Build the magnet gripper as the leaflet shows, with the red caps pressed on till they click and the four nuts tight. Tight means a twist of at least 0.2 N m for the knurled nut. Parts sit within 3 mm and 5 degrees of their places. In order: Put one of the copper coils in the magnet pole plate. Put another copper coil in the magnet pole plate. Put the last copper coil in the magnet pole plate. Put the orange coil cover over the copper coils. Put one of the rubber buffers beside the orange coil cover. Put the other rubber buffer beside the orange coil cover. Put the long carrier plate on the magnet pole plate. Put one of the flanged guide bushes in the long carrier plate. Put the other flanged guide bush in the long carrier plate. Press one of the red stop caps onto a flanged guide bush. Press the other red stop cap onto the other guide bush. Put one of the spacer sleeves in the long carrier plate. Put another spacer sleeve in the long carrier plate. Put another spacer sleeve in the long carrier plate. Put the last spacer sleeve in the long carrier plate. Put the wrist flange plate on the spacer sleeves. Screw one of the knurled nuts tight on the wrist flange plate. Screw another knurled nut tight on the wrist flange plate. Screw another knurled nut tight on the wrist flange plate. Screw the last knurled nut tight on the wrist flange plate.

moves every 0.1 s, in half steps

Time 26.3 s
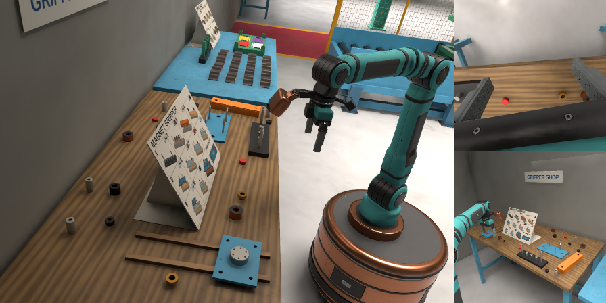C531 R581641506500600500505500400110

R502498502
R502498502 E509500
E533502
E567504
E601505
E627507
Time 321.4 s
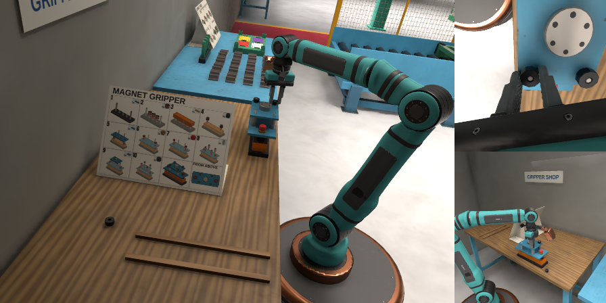C531 R561650598500600500400500493024

R502500500500638500500
R502500500500638500500
R502500499500638500500
R502500499500638500500
R502500499500638500500
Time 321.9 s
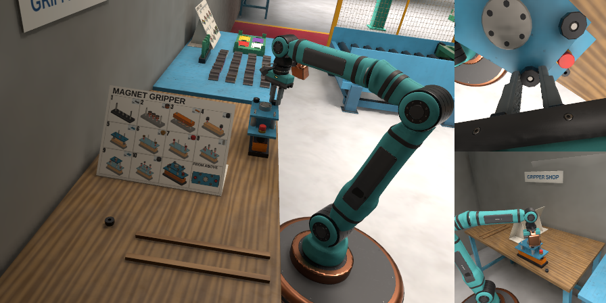C531 R561650598500600500439500579024

R503500500500638500500
R503500499500638500500
R502500501500638500500
R502500500500630500500
R502500500500594500500
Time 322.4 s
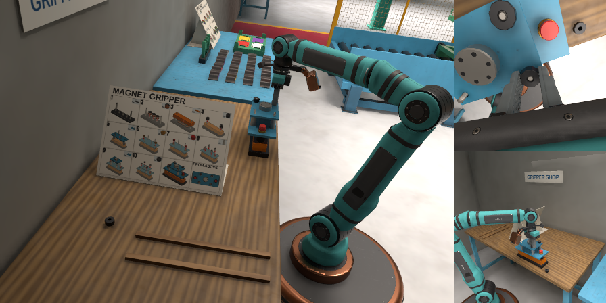C531 R561650598500600500532500595024

hold
hold
hold
hold
hold
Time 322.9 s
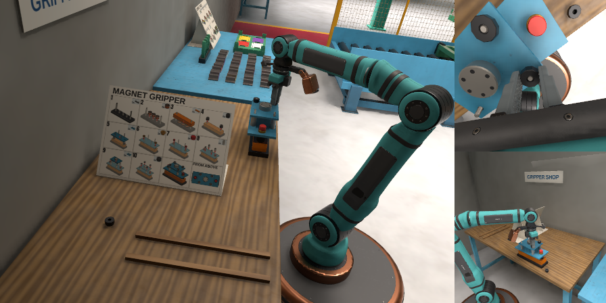C531 R561650598500600500552500585024

R502500499500456500515
R502500499500412500512
R502500499500376500500
R502498499500364500500
R502498500500362500500
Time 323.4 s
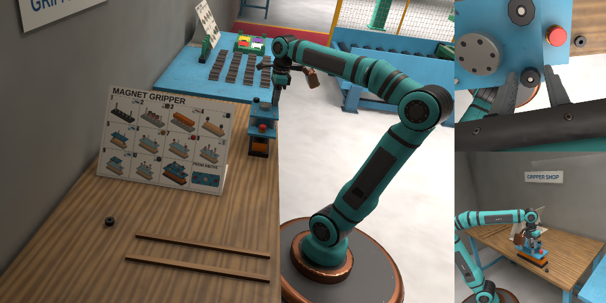C531 R561651598500600500488500599036

R502498500502362500500
R502498500502362500500
R503498499502362501500
R503498500502362501500
R503498500500362500500
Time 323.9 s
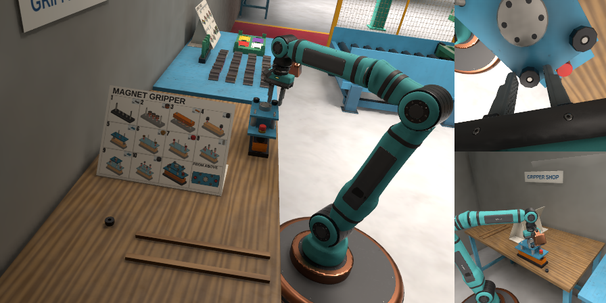C531 R561651598500600500411500545036

R503498498500362500500
R502498499500362500500
R502498500500362502500
R502496500500362502500
R502498499500362502500
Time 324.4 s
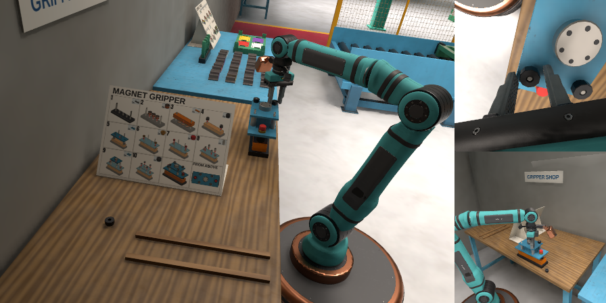C531 R561651598500600500413500450036

R503498499500362500500
R503498500502362501500
R503498500501362501500
R502498499498364501500
R502498499498364501500
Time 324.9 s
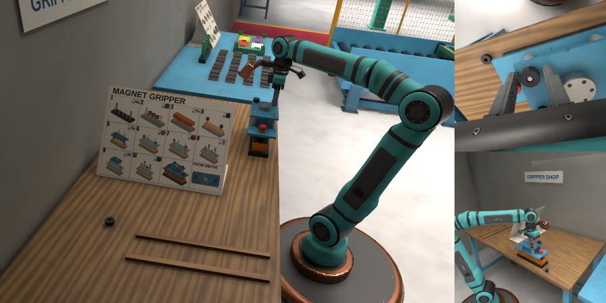C531 R561651598500600500494500400036

R502498500500362500500
R502498500500362500500
R502498499500362500500
R502498501500362500500
R503498500500362500500
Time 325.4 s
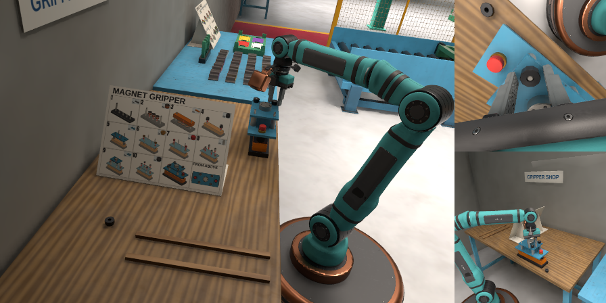C531 R561651598500600501580501440036

R503498500500362500500
R502498499499362498500
R502498499499370498500
R502498500500406498500
hold
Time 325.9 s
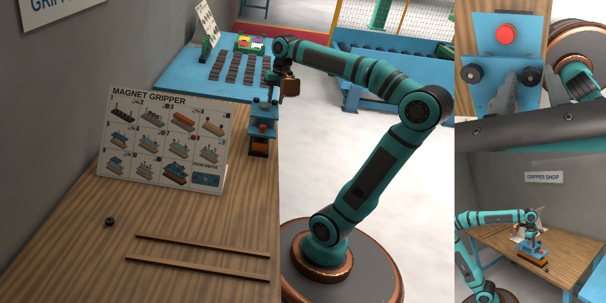C531 R561651598500600500598500522036

R502498500500482500500
hold
hold
hold
R502498499500542500464
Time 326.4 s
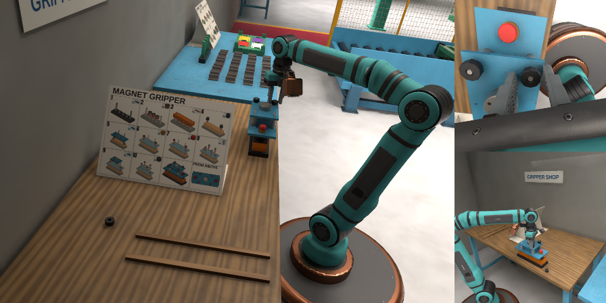C531 R561651598500600500597500526036

R502498499500584500500
R502498498500618500500
R502498500500630500500
R502500500500632500500
R502500499501632502500
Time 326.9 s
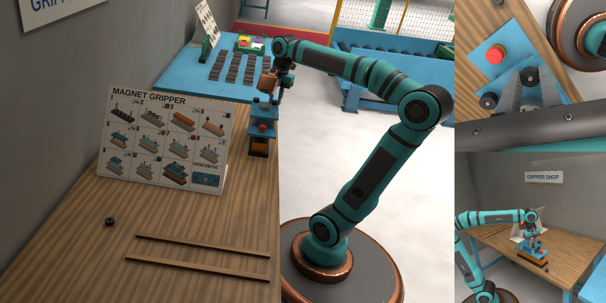C531 R561651598500600500585500447024

R502500499501630502500
R502500499500630500500
R501500499500630500500
R503500499499632502500
R503500499499632502500
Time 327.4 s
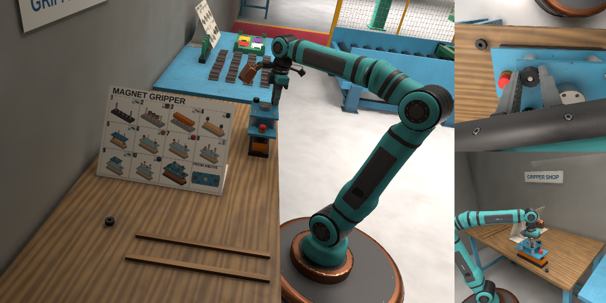C531 R561651598500600500507500400024

R502500500500632502500
R502500500500630500500
R502500500500630500500
R502500499500630500500
R502500499500632500500
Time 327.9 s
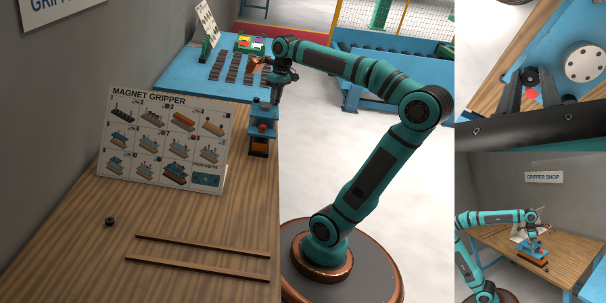C531 R561651598500600500424500435024

R501500499500632500500
R501500498500628500500
R502500501500610500500
R502500500500588500500
R502498500500572500500
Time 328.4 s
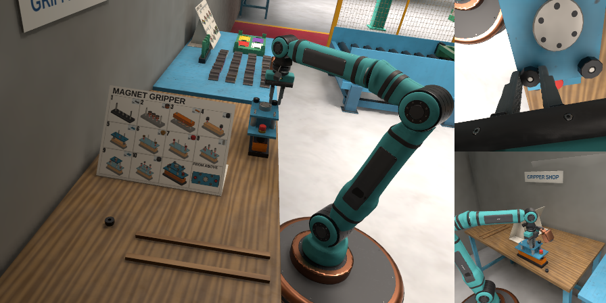C531 R561651598500600500400500509024

R502498500500564500500
R502498500500562500500
R502498500500562500500
R502498499500562500500
R502498499500562500500
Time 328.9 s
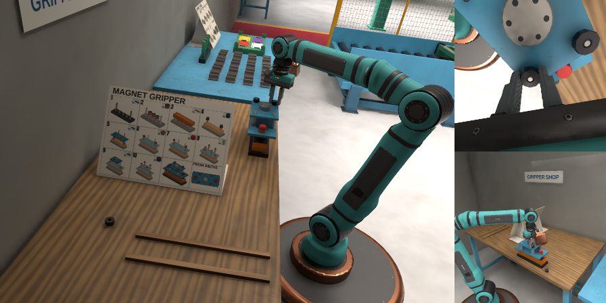C531 R561651598500600500414500552024

R502498499500562500500
R502498499500560500500
R503498500500548500500
R503498500500536500500
R503498500500526500500
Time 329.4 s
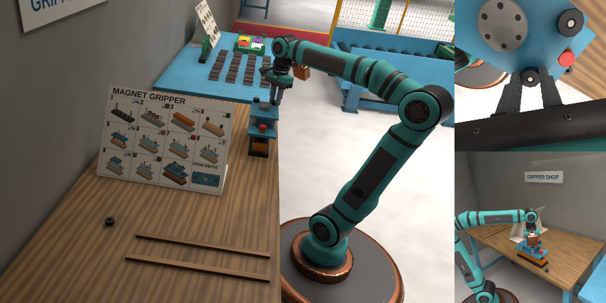C531 R561651598500600500438500578024

R503498500500524500500
R503498500500522500500
R503498500500522500500
R503498499500522500500
R503498499500498500500
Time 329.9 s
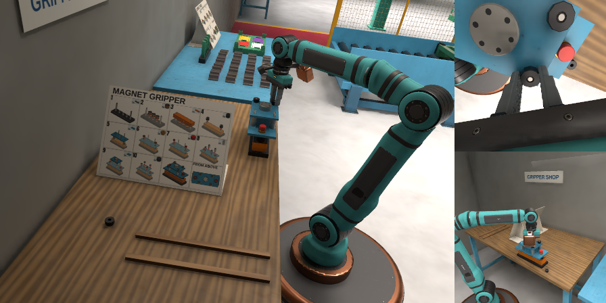C531 R561651598500600500449500586024

hold
hold
hold
hold
R503498499500508500500
R503498499500516500500
